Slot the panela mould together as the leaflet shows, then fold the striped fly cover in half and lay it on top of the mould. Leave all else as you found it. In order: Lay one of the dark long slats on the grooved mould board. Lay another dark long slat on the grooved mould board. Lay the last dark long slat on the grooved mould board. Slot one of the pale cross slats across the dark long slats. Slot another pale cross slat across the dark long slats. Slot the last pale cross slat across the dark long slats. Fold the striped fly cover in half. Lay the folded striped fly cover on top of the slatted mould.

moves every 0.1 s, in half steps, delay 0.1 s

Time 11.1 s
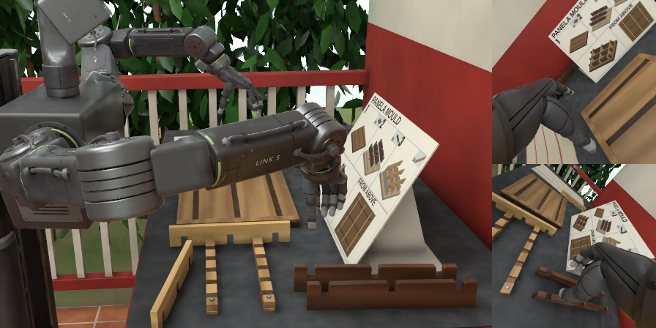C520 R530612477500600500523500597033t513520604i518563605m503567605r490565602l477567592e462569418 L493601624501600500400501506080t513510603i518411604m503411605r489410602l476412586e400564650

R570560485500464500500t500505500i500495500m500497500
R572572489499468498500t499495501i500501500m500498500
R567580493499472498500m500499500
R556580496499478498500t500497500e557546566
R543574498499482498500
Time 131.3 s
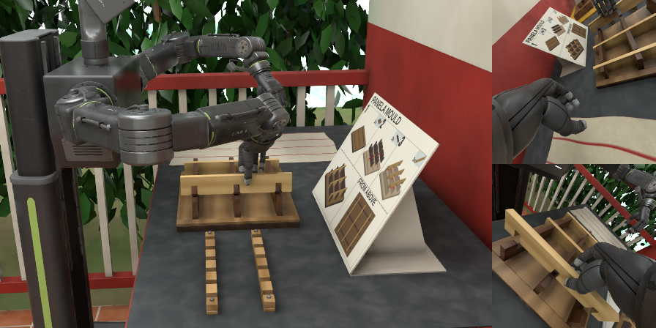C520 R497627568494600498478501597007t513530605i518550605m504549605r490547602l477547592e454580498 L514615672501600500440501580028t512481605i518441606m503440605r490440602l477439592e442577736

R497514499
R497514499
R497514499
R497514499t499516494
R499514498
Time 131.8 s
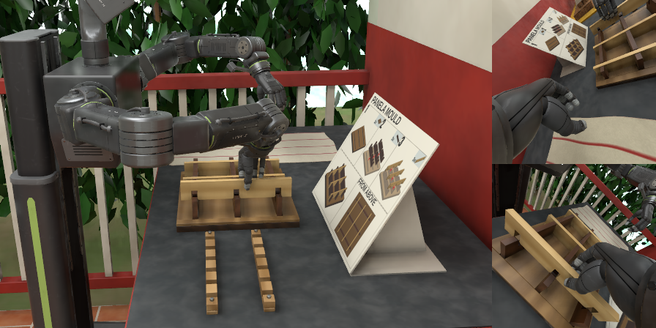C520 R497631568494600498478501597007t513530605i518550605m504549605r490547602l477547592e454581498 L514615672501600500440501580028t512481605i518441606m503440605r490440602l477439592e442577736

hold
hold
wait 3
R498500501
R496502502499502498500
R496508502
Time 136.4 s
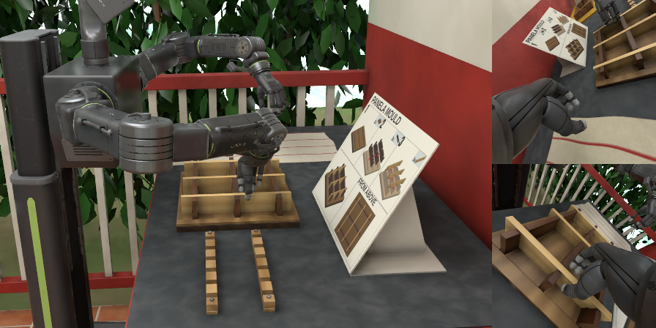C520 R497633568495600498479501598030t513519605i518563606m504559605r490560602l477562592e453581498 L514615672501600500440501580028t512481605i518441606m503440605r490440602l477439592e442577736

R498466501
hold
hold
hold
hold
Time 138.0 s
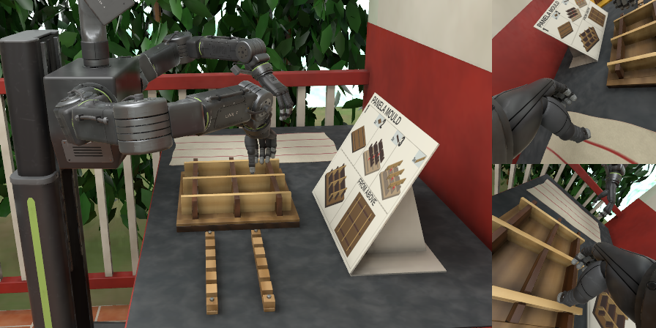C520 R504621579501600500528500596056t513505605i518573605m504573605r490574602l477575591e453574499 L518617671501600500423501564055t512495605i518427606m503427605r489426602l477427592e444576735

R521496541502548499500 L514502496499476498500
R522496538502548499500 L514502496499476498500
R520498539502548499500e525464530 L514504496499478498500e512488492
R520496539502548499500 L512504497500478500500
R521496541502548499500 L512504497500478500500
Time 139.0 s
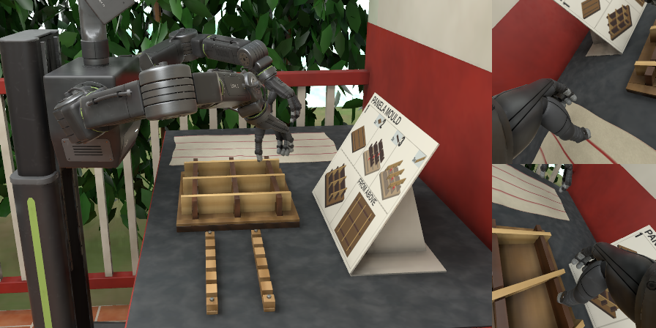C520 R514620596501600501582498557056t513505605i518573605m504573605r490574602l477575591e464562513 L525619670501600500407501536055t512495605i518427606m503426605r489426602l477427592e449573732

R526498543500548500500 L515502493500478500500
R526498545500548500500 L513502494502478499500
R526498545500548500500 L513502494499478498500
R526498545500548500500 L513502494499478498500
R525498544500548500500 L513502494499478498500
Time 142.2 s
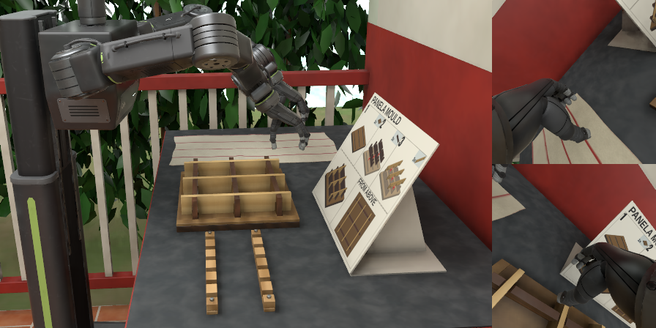C520 R524621612501600499600500503056t513505605i518573605m504573605r490574602l477575591e482545543 L530621669501600500401501510055t512495605i518427606m503426605r489426602l477427592e459554726

R497496499
hold
hold
hold
B500506505
R498498496 B501518516
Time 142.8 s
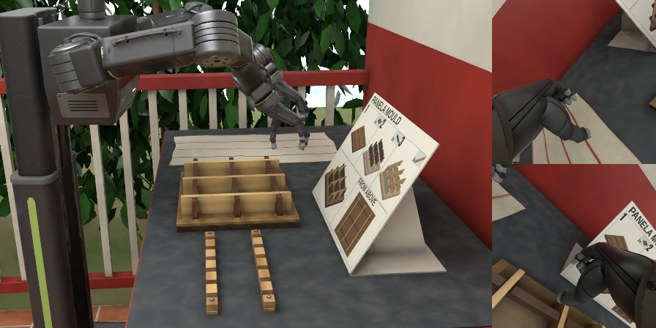C520 R524620612501600499600499504056t513505605i518573605m504573605r490574602l477575591e483544545 L530620669501600500400501510055t512495605i518427606m503426605r489426602l477427592e459553727

B501533530
B500545540
B500552546
B500552546
B500546541
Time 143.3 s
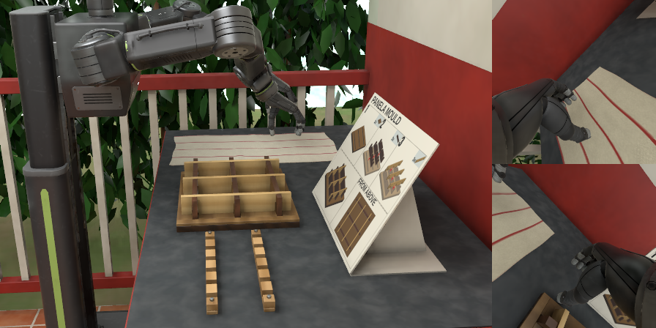C520 R524620653501600499598500517056t513505605i518573605m504573605r490574602l477575591e492544579 L521621710501600500400501496055t512495605i518427606m503426605r489426602l477427592e443553757

B500535531
B501520518
hold
hold
hold
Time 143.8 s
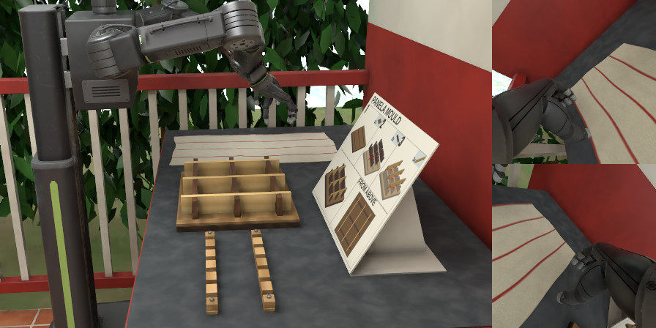C520 R522620669501600499597499523056t513505605i518573605m504573605r490574602l477575591e494544594 L516620726501600500400501490055t512495605i518427606m503426605r489426602l477427592e436553769

hold
hold
hold
L499498498
hold
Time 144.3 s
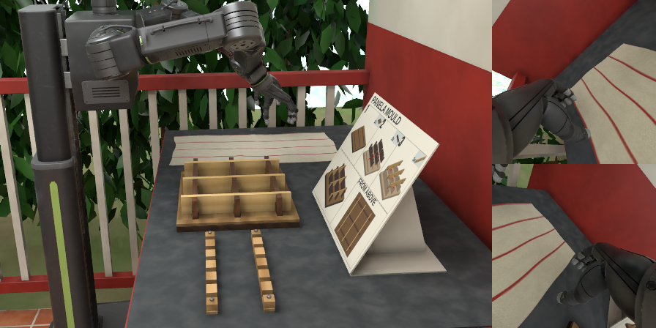C520 R522620670501600499597499523056t513505605i518573605m504573605r490574602l477575591e494544595 L516621727501600500400501490055t512495605i518427606m503426605r489426602l477427592e436553769

hold
hold
hold
R511500504 L511500504
R527504510500502500500 L528502509500502500500
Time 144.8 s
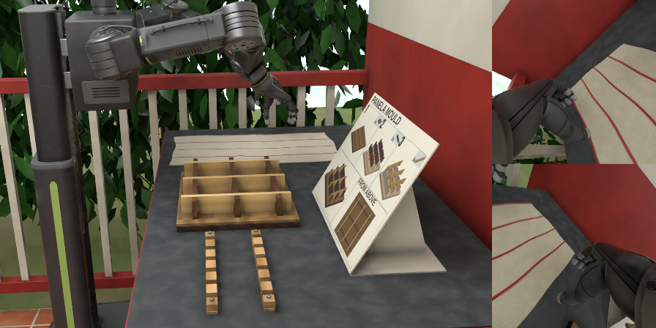C520 R522620670501600499597499523056t513505605i518573605m504573605r490574602l477575591e494544595 L517621727501600500400501490055t512495605i518427606m503426605r489426602l477427592e436553769

R549510519 L552508518
R565516527500504500500e507546525 L571514524500504500500
R577522528 L583522532
R581528528502504499500 L588528534501504497500
R581536527502504499500 L589536529
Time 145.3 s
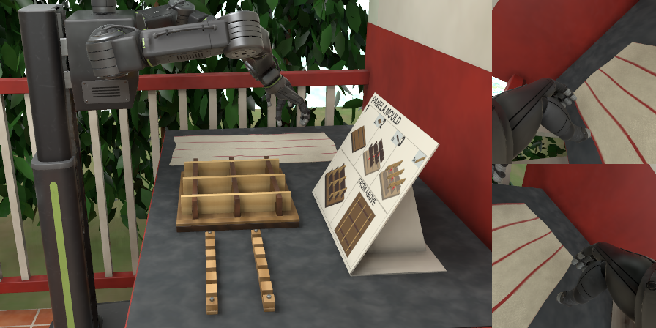C520 R534624675500600499598500521056t513505605i518573605m504573605r490574602l477575591e495551600 L530624732500600500400500492055t512495605i518427606m503426605r489426602l477427592e444554765

R578542526502504499500 L587542526501504497500
R576550522 L582550519
R574556516 L578556517e568538442
R569564512501502497500 L574562512
R563568508 L568566508
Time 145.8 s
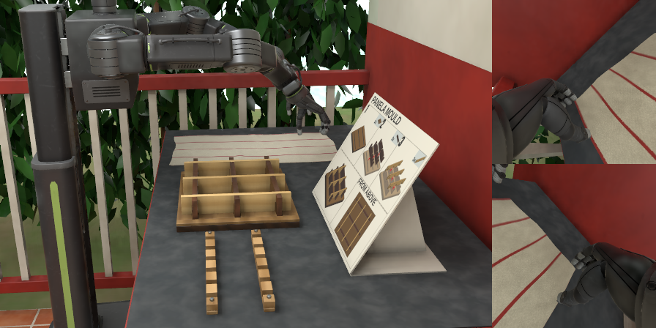C520 R551635679499600499598501519056t513505605i518573605m504573605r490574602l477575591e494563610 L547635736500600500400500494055t512495605i518427606m503426605r489426602l477427592e456561755

R553566504 L555568505
R542562500 L542564500
R530552497e478566539 L529554500
R518542496 L519544498
R509528496 L511528495
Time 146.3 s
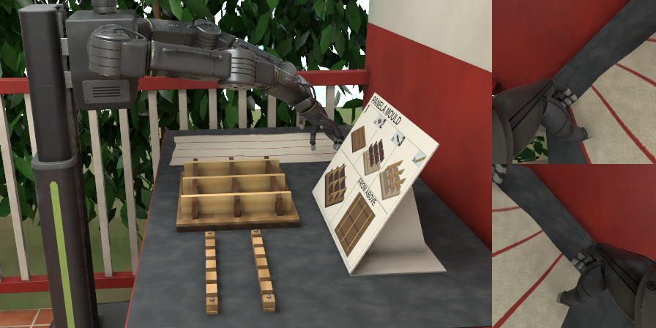C520 R558645680500600499598501519056t513505605i518573605m504573605r490574602l477575591e491575619 L555646737501600500400501494055t512495605i518427606m503426605r489426602l477427592e463571746

hold
hold
hold
hold
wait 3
R496496495 L496496495
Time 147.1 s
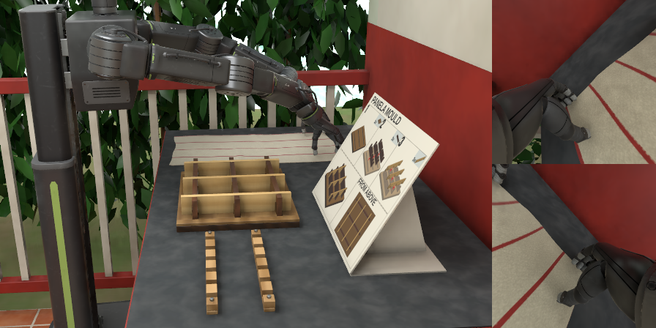C520 R559647680500600499598500519056t513505605i518573605m504573605r490574602l477575591e490577620 L556648737501600500400501494055t512495605i518427606m503426605r489426602l477427592e464573744

hold
hold
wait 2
L497498497
R497502497 L497502497
R497504497 L497504497
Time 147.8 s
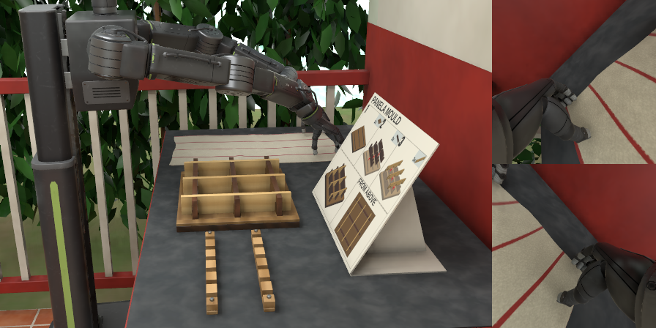C520 R559647680500600499598500519056t513505605i518573605m504573605r490574602l477575591e490577619 L556648736501600500400501494055t512495605i518427606m503426605r489426602l477427592e464573744

R497506497 L497506497
R497506497 L497506497
R497506497 L497506497
R497506497 L497506497
R497506497 L497506497
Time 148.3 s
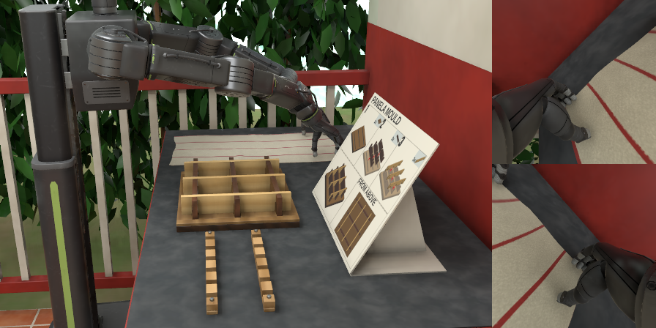C520 R559649680500600499598500519056t513505605i518573605m504573605r490574602l477575591e490578620 L556650736501600500400501494055t512495605i518427606m503426605r489426602l477427592e464574743

R497506497 L497506497
R497506497 L495506498
R497506497
R498508496
Lm501500500
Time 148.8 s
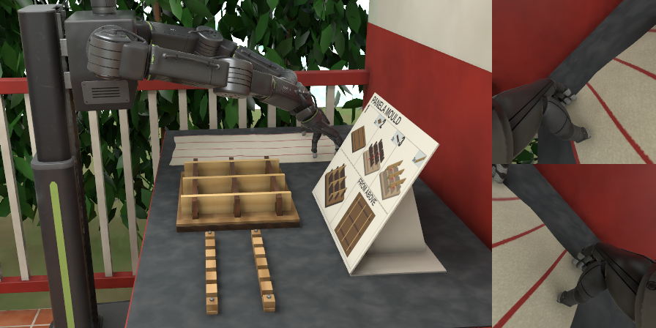C520 R559650680501600499598499519056t513505605i518573605m504573605r490574602l477575591e489579621 L556650736502600500400502494055t512494604i518427606m503426605r489426602l477427592e465574743

Lt500501500i500500499
R497508497
Rm499501501
hold
Lt500502500i500500501
Lm500501501
Rt500505500i500494501m500495501r500496500l500493501 Lt500495500i500506500m500505500r500505500l499502499
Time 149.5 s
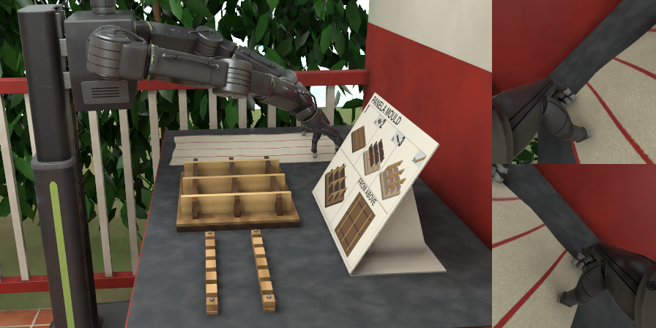C520 R559650680501600499598499519056t512505605i518573605m503573605r490574602l477575591e489579621 L556650736502600500400502494055t513494604i518427606m503426605r489426602l477427592e465575743

R498506496i500494500 Li500505500
Rm500495500r500495500l500494500 Lr500505500
Rt500505500i500495500m500495500r500495500l500496500 Li500505500m500505500r500505500l500504500
R497504497i500495500m500498500r500495500l500496500 Lt500495500m500505500r500505500l500506500
Ri500495500m500499500r500495500l500495500 Lt500499500r500505500l500506500
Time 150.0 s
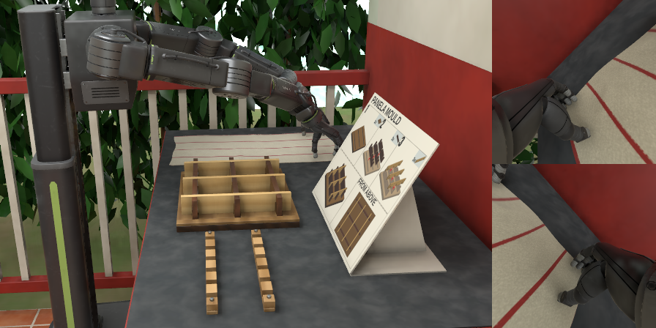C520 R559650680501600499598499519051t512507604i518567605m503572605r490566602l477565592e489579621 L556650736502600500400502494051t512494604i518431605m503428605r490435602l477434592e465575743

Ri500495500r500495500l500496500 Li500505500m500505500r500505500l500505500
Rt500505500i500495500r500495500l500496500 Li500505500r500505500l500506500
R496506495r500494500l500495500 Lm500505500r500505500l500505500
Rt501505500r500494500l500495500 L495504498i500505500r500505500l500505500
R496504495t501505500i500495500r500494500l500495500 Lm500505500r500505500l500505500
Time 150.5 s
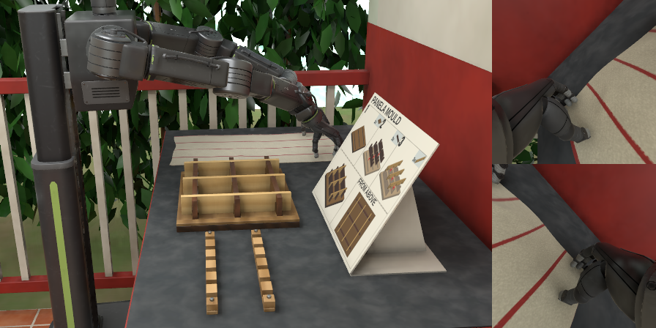C520 R559650680501600499598499519048t512508604i518566606m503572605r490558603l477558592e489579621 L556650736502600500400502494050t512494604i518433605m503431605r490442602l477441592e465575743

Rt500506500i500499500r500494500l500495500 Li500505500r500505500l500505500
Rr500494500l500494500 Lm500505500r500505500l500505500
Rt500506500r500494500l500494500 Li500505500m500505500r500505500l500505500
Ri500499500r500494500l500494500 L495506498m500505500r500505500l500505500
Rt500506500r500494500l500494500 Li500505500m500505500r500505500l500505500
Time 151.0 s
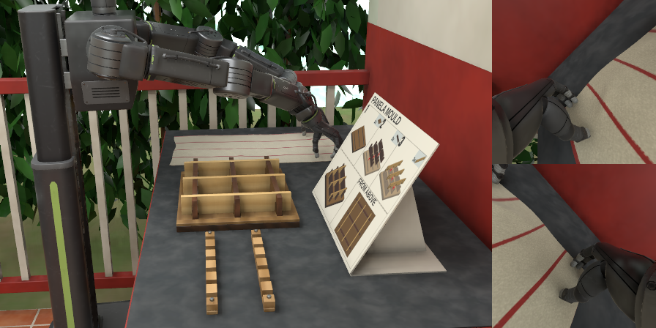C520 R559650680501600499598499519046t512511605i518567606m503572605r490548603l476549592e489579621 L556650736502600500400502494047t512494604i518434606m503434605r490451602l477450592e465575743

Rt500506500i500499500r500494499l500494500 Li500506500m500505500r500505500l500505500
Rt500507500r500494499l500494500 L495506498m500501500r500505500l500505500
Rt500507500r500495500l501494500 Li500507499r500506500l500505500
Rt501506499i500497499r499511501l498506501 Lt500495500i500504499m500502499r500494500l499497501
Rt501511498i500494499m500497500r500522500l501523499 Lt501490500i500506499m500503500r500485500l500485500
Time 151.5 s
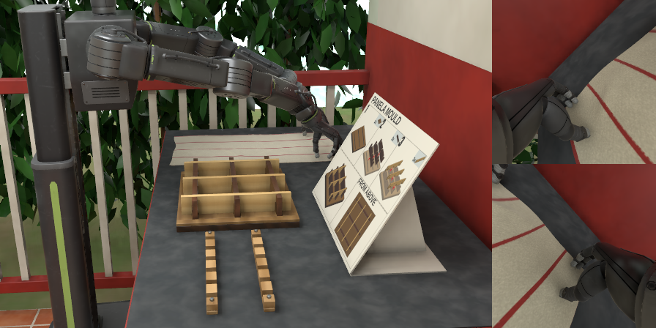C520 R558650680500600499598500519045t512513605i518567605m503572605r489543603l476543593e489579621 L556650736502600500400502494045t512493604i518436606m503434605r489456602l476455592e465575743

Rt501516497i500492499m500495500l501521499 Lt501485499i500508499m500504499
Lm500505500r500493500
Rt501509499i500496500m500494500r500501500l501502499 Lt501486498i500508499m500506499r500500499l501499500
R497504497i500497500m500493500r500498500l500499500 Lt501488498i500508498m500505499r500503500l500502500
Rt500503500i500497500r500497500l500498500 Lt501491499i500509499m500505500r500504500l500504500
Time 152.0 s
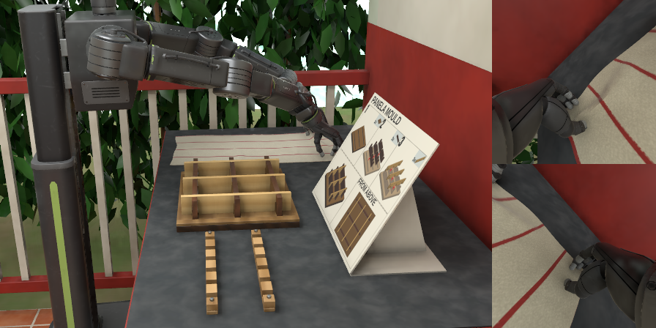C520 R559650680501600499598499519023t514529603i518558605m504571605r490561602l477563591e489579621 L556650736502600500400502494025t513477603i518441605m503439604r489444602l477442592e465575743

Ri500497500m500493500r500498500l500498500 Lm501504500
Rt499493502i500502501m500499501r500499500l500499500 Lt500497500i500509499m500504500r500503500l500503500
Rt499497502i500497501m500500501r500495500l500495500 Lt500497499i500510498m500504499r500503500l500503500
Rr500495500l500495500 Lt500497499i499510498m500504500r500503500l500504500
Rt500502501i500495500r500495500l500495500 Lt500497499i499510498r500503500
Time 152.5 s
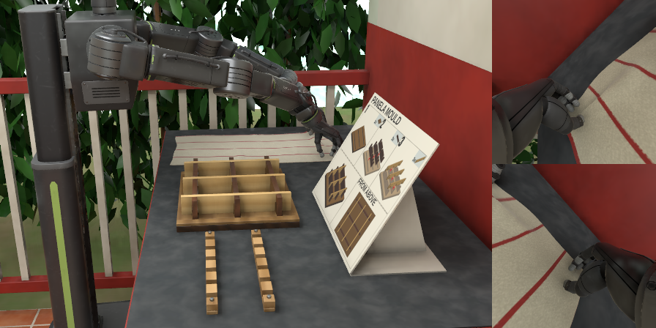C520 R559650680501600499598499519024t513527604i518557606m503571606r490555602l477557592e489579621 L556650736502600500400502494013t514471602i518445605m503446604r489449602l477448592e465575743

Rt500503500i500493499r500495500l500495500 Lm500502500l500502500
Rt500504500i500492499r500495500l500495500 Lt500498500i500509499m500502500r500502500l500502500
Rt500505500i500493500r500495500l500495500 Lt500498500r500502500
Rt500505500i500495500m500499500r500495500l500495500 Lt500497500i500509498m500502500r500502500l500502500
Rt500506500i500494500r500495500l500495500 Lt500496499i500510497m500503499r500503500l500502500
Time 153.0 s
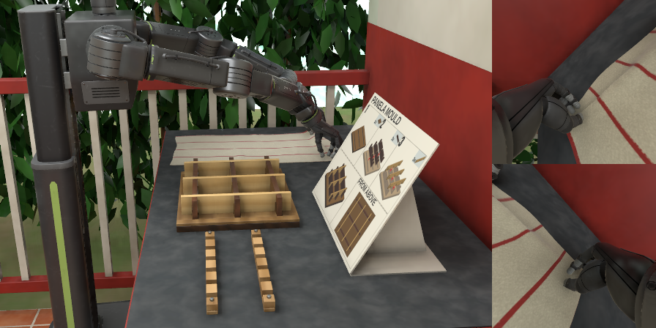C520 R559649680501600499598499519018t513529605i518548606m503572606r490549602l477550592e489579621 L556650736502600500400502494007t514468602i518448606m503449604r489452602l477451592e465575743

Ri500493499m500499499r500494500l500495500 Lt500489497i499513496m500505499l500503500
Rt500502499i500494499r500494500l500495500 Lt501487494i499514495m500505498r500502500
R498504496i500494499r500494500l500495500 Lt501489495m500504499r500502500l500502500
Rr500495500l500495500 Lt501492496i500510496m500504499r500503500l500502500
Rt500510497i500499499m500499500r500510499l499504500 Lt501493498i500509497l500502500
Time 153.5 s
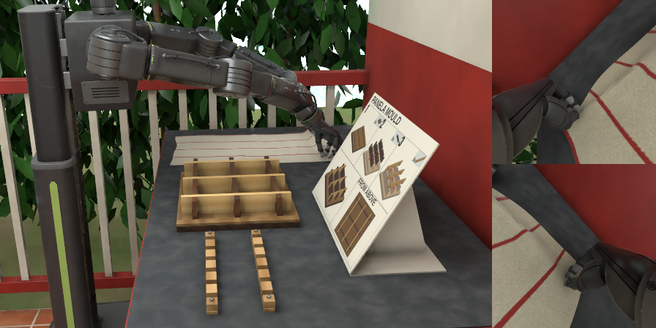C520 R558650680500600499598500519013t513530605i518539605m503570605r489540603l476542592e489579621 L556650736502600500400502494000t514459599i517456603m503455603r489456602l477454592e465575743

R499498498t501518494i499496498m500496500l500511500 L498498496500500500500l500502500
Rt503526489i499493496m500494499 Lt501492497i499510497m500503500r500502500l500502500
R498498496t504525489i499491496m500494499r500503500l501505500 L498500496t501491496r500502500l500503500
R497498497t505521491r500499500l501500500 Li499510496m501503499r500503500
Rm500497500 Lt502489495i499510496m501504499l500502500
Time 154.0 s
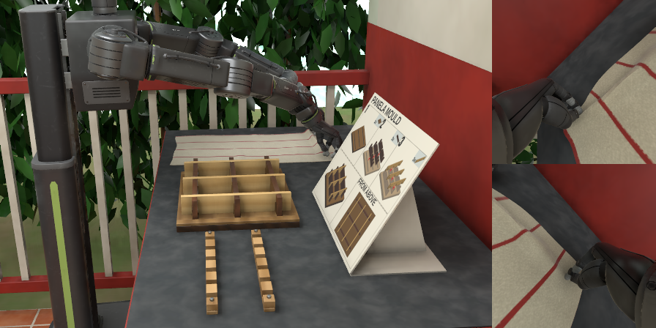C520 R559650680500600499598500519000t510545600i518536603m503564604r489551602l477552592e489579621 L556650736502600500400502494000t513459600i518459604m503457603r489459603l477458592e465575743

Rt503491504i499502501m500500501l500498500 L494500496l500502500
R495494498t503493504m500497501r500496500l500495500 L494498496i499510496r500501500
R494490496t503494504i499505502m500496501l500495500 L494494496t502488494i499511495m500504498r500501500
R494484496t503498502i500502501r500496500l500495500 L494488496
R491482495t504501501i501500500m500495500r500496500l500495500e505500487 L492482497
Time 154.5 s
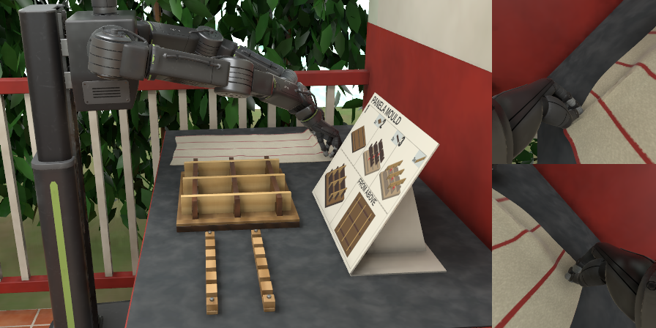C520 R558649680500600499598500519000t509541604i517539604m504560605r489546602l477546592e490578620 L556650736502600500400502494000t512459601i517460604m504458604r489461603l477460592e464574743

R491476495i500499500m500495500r500496500l500495500 L490474498
R489474496t503500501i500501501m500495500l500496500 L489472496
R497498497t503496501i499503501m500495500l500501500 L497498497
Ri500502501m500495500
Rm500495500
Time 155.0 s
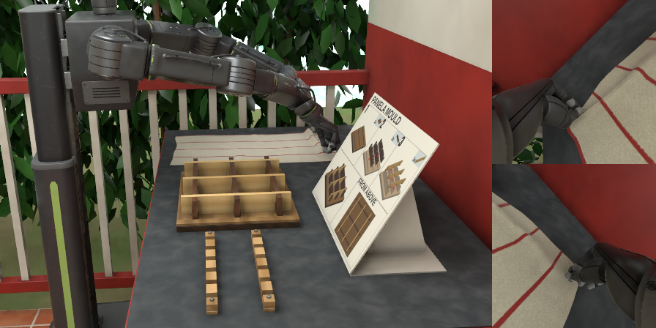C520 R558647680500600499598500519000t509540604i518540605m504552605r489542602l477543592e490578618 L555648736502600500400502494000t512459601i517460604m504458604r489461602l477460592e464573745

Rm500495500 L499502498
Rm500495500
Rt503496501i500502501m500494500r500502500l500501500
R494488496499502498500t503490500i500511501m500501499r500508500l500507500 L494486496t502494498i500504498m500498500r499495502l498496501
R490472498501506497500t503485500i501514501m500508499r500513500l499512500 L492472497501500497500t500518506i501482505m499479505r497475504l494478502
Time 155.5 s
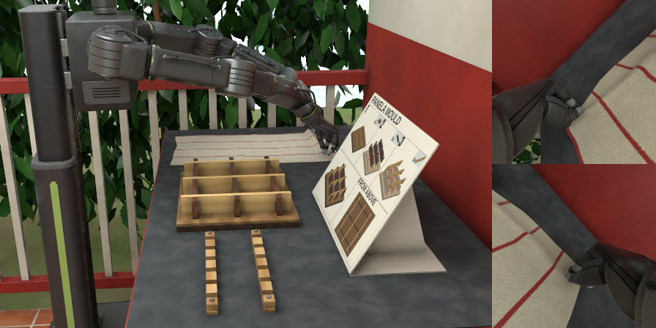C520 R558647680500600499598500519000t509537604i518541605m503547606r489545602l477546592e490578618 L555648736502600500400502494000t512459601i517459604m504458604r489460603l476459592e464573745

R477456498502510495500t503482500i500519500m500512499r500515500l500515500e512480474 L477456498502500495500t500540505i502464503m500463504r499457501l498460497
R455446499502512495500t501481500i500518500m500515500r500516501l500518500 L455446494t500547502i502456499m500462501r499460498l501464495
R432450496502510495500t500481500i499518500m500517500r500517501l500517500 L430450491t500535497i499469496r502477497l504478494
R411464493t500481500i500518500m500519500r500515501l500517498 L407464486m500486497r502487497l502490495
R396480491t500482500i500518500m500519500r500517500l501515496 L395478483r502494498l502494496
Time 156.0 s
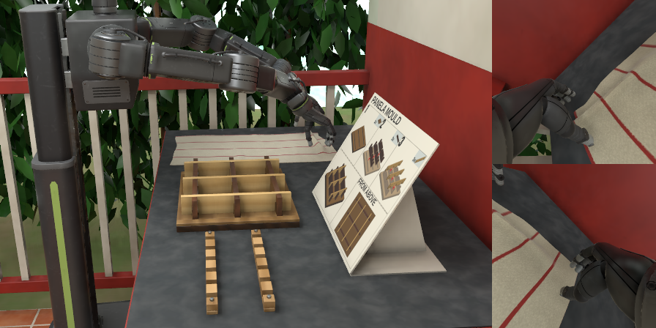C520 R549639680504600500599496513050t512508605i518571606m503570605r489570603l476573592e493573610 L547640736504600501400505494080t512508604i518412605m503414606r488414603l475417588e457565754

R390492487t500482499i500515500m500518500r500519499l501514495e509482458 L389488479500500500500e429482561
R389496488t500487499i500510499m500513500r500513499l500510495 L388494477
R389498488i500507499r500508499e505482478 L386496478
R387498489 L385496481
R388498490r500502500e503486492 L385496481
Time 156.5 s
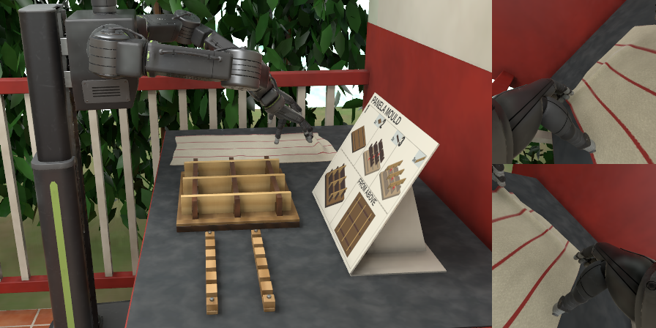C520 R528638678505600500599495512081t512490603i518588604m503589605r489589602l477585587e495570602 L526638732505600501400505494080t512510603i517411604m503411605r489410602l477415587e442563766

R388502492e503476505 L387500484
R393510492e502464523 L389506485
R404526494e501466535 L404522487e442510522
R424542493e497484537 L422538490
R446548494 L444548493
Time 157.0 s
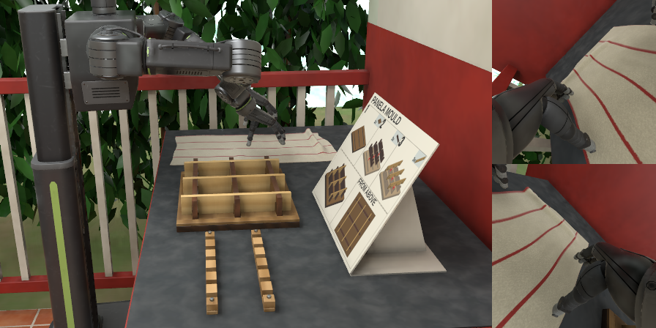C520 R509640677505600500599495512081t512490603i518588605m503589605r489590602l477585587e495565605 L506640730505600501400505494080t512510603i517411604m503411605r489410602l477414587e429565772

R463546495 L460548494
R478534495 L473536495
hold
hold
hold
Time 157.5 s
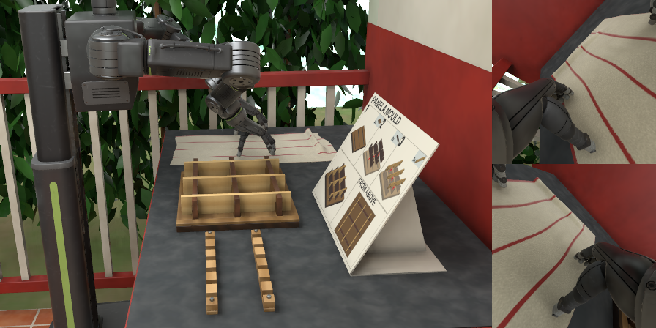C520 R504647677504600500599496512081t512490603i518588605m503589605r489590602l477586587e494568608 L501647729505600501400505494080t512510603i517411604m503411605r489410602l477414587e427568773

R497500499 L497500499
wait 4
R499500498 L502498499
hold
hold
L499500498
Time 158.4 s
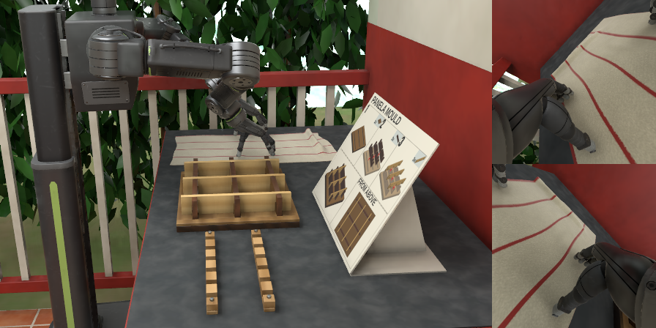C520 R504647677504600500599496512081t512490603i518588605m503589605r489590602l477586587e494568608 L501647730504600501400504494080t512510603i517411604m503411605r489410602l477413586e427568773

R499498498
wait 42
R499500498
R499502498 L499502498
R499506498 L499504498
R499506498 L499506498
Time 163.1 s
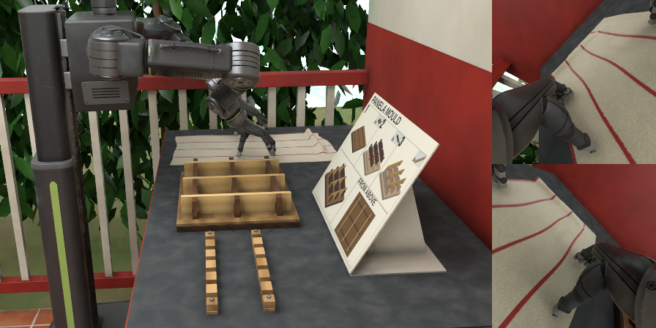C520 R505648677504600500599496512081t512490603i518588605m503589605r489590602l477587586e494568608 L501648730504600501400504494080t512510603i517411604m503411605r489410602l477413586e427568773

R499506498 L499506498
R499506498 L499506498
R498506496 L499506498
R498506496 L497506499
R499506498 L497506499
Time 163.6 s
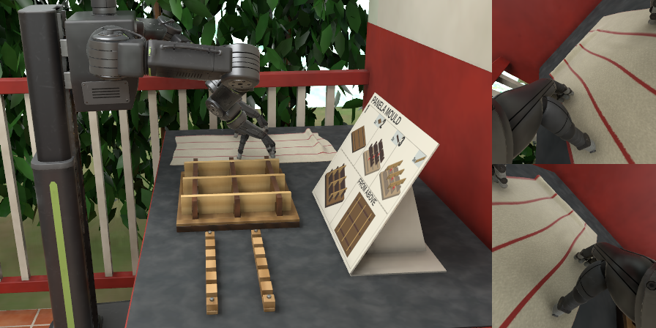C520 R504649677504600500599496512081t512490603i518588605m503589605r489590602l477587586e494569608 L501650730504600501400504494080t512510603i517411604m503411605r489410602l477413586e427569772

R499506498 L497506499
R499506498 L499506498
R499506498 L499506498
Rt501500500
Lt501500500
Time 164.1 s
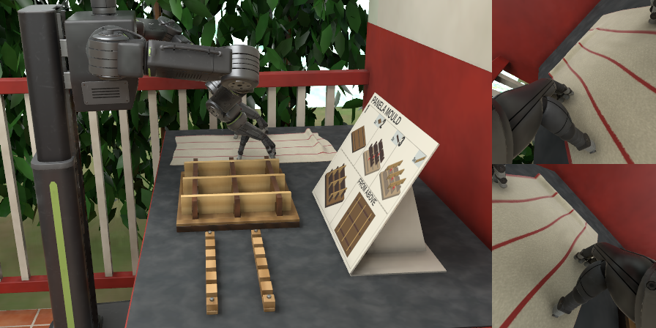C520 R505650677503600500599497512081t512489603i518588605m503589605r489590602l477587586e494570608 L501650730504600501400504494080t512511603i517411604m503411605r489410602l477413586e428569772

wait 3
Lt501499500
Rm500501500
Rt502501501 Lm500499500
Lt502499500
Lt502498501
Rt502501500 Lt502497501
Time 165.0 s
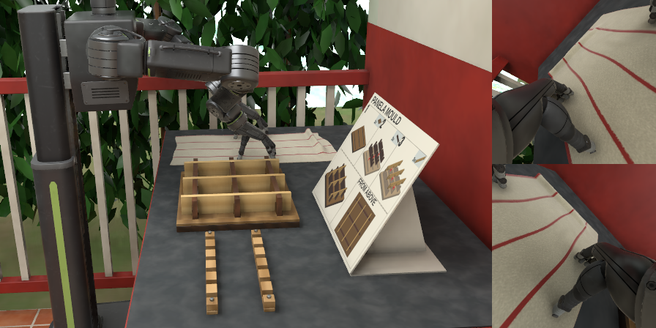C520 R505650677503600500599497512081t512490603i518588605m503590605r489590602l477587586e494570608 L501651730504600501400504494080t512511602i517411604m503410605r489410602l477413586e428569772

Lt502496501
Lt502495501
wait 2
Lt502497501
Rt502499500
Lm500501500
Lt502496501
Rm500501499
hold
Rt503499500
Rm500500501
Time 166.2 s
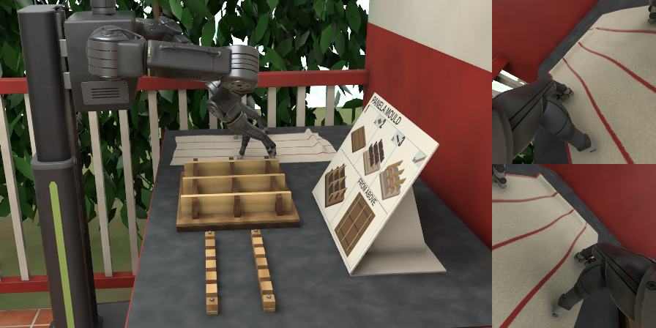C520 R505650677503600500599497512081t512490603i518588605m503590604r489590602l477587586e494570608 L501651730504600501400504494080t513510603i517411604m503410605r489410602l477413586e428569772

hold
Rt502502501i500499501m500497501r500499500l500499501 Lt502494502i500503501m500502500r500501500l500501501
R497504499t501506501i500495501m500492500r500493500l500496502 Lt500489502i500508501m500507500r500507500l500504502
Rt500511502m500488500r500489500 Lt500490502m500511500r500511500
Rt500509501i500495500m500495500r500495500 L499504498t500492502i500505500m500505500r500505500
